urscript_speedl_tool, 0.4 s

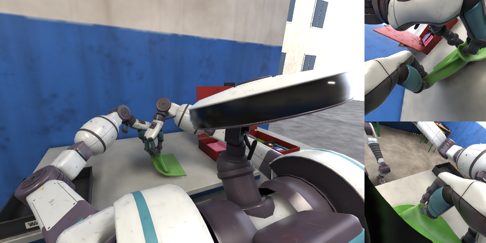R -130 413 828, 7 100 3, -58 6 -81, 2, tips 22 36 153, 30 60 154, 5 59 153. L -197 413 976, 3 93 36, -90 18 -40, 0, tips 22 -47 154, 30 -64 155, 6 -60 155. Base. Camera 1361, 1 28 96, 100 -2 0

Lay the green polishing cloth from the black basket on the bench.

speedl(in_tool([-0.057, 0.067, 0.053, 0.05, 0.03, 0.00]), a=5) # right
rq_move(255) # right
set_thumb([0.000, 0.000, 0.000]) # right
set_index([0.000, 0.000, 0.000]) # right
set_middle([0.000, 0.000, 0.000]) # right
speedl(in_tool([0.002, 0.089, 0.048, 0.13, 0.06, -0.03]), a=5) # left
rq_move(255) # left
set_thumb([0.000, 0.000, 0.000]) # left
set_index([0.000, 0.000, 0.000]) # left
set_middle([0.000, 0.000, 0.000]) # left
set_base([0.000, 0.000, 0.000])
